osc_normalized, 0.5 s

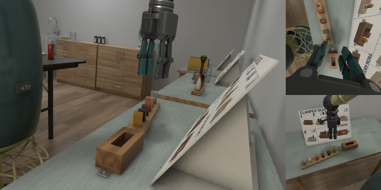R 557 85 193, 0 -1 -100, 92 -40 1, 44. Camera 697 -461 274, -27 92 -26, 94 31 11

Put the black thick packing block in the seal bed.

[-0.206, 0.307, -0.471, 0.008, -0.003, 0.709, 0.21]
